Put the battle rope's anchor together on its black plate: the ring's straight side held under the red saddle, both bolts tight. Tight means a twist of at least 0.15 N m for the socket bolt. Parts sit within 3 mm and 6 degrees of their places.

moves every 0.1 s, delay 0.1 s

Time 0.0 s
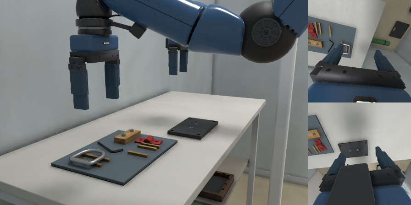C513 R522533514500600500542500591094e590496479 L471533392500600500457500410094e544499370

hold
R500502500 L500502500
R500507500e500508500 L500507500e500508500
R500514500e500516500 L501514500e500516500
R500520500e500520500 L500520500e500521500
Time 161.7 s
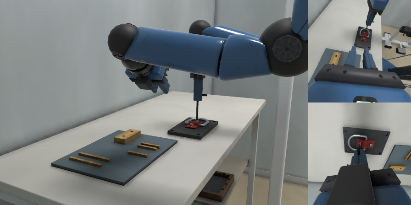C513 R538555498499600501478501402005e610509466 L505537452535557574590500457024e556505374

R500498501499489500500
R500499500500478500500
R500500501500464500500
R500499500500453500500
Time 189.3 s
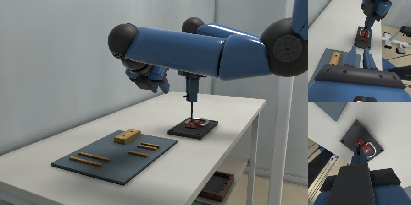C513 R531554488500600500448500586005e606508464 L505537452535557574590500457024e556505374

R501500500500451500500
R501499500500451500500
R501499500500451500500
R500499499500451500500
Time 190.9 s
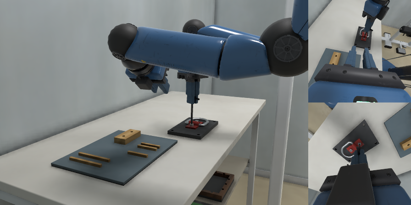C513 R531555487500600500417500444005e607509464 L505537452535557574590500457024e556505374

hold
R500500500
hold
hold
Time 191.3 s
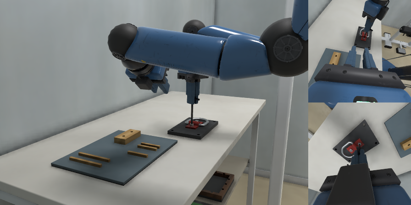C513 R531555487500600500417500444005e607509464 L505537452535557574590500457024e556505374

R500500500
R500501501
R500501501
R500501501
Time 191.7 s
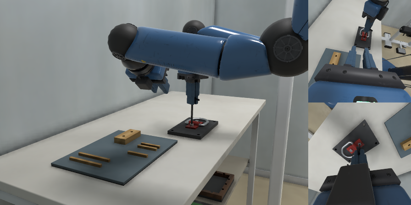C513 R531556487500600500417500444005e607509464 L505537452535557574590500457024e556505374

R500502500
R500502500501501500500
R500501500501509500500
R500500500500520500500
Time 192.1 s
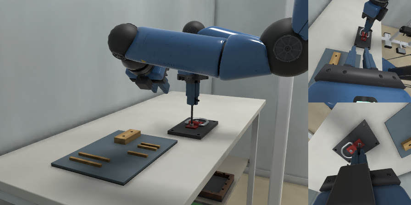C513 R531556487500600500414500450005e607509464 L505537452535557574590500457024e556505374

R500500501500533500500
R500500501500543500500
R500500500501548500500
R500500500501549500500
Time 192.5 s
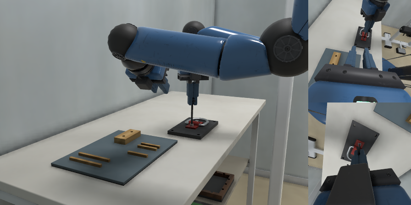C513 R531556488500600500400500499005e607509464 L505537452535557574590500457024e556505374

R500500501500549500500
R500500501500549500500
R500499501500550500500
R500499500501550500500
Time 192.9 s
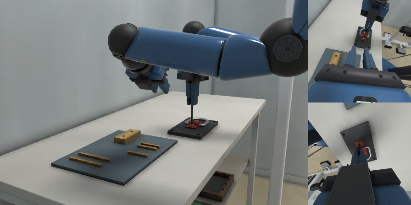C513 R531556488500600500427500568005e607509464 L505537452535557574590500457024e556505374

R500499499501549500500
R501499500500549500500
R500499500500549500500
R500499500500549500500
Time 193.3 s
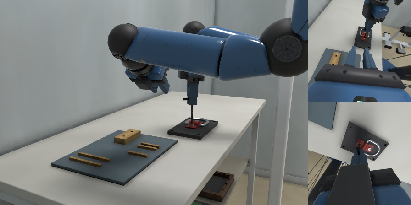C513 R532556488500600500504500600005e607509463 L505537452535557574590500457024e556505374

R500499500500549500500
R500499500500549500500
R500499501500549500500
R501499500500549501500
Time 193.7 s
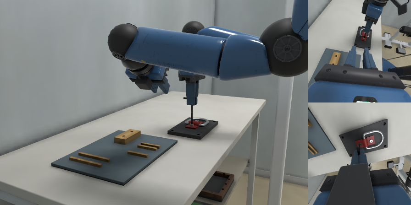C513 R532556488501600500565499576005e607509464 L505537452535557574590500457024e556505374

R501499500500550501500
R500499500500550500500
R500499500500549500500
R500499500500549500500
